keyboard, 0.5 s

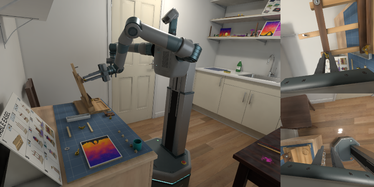R -238 307 1454, 0 100 0, 96 0 29, 30. L -370 256 1059, -82 28 -50, 26 96 11, 14. Base. Camera 1324, 2 31 95, 100 -5 0

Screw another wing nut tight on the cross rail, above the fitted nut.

L> s1 k1 l1 x14
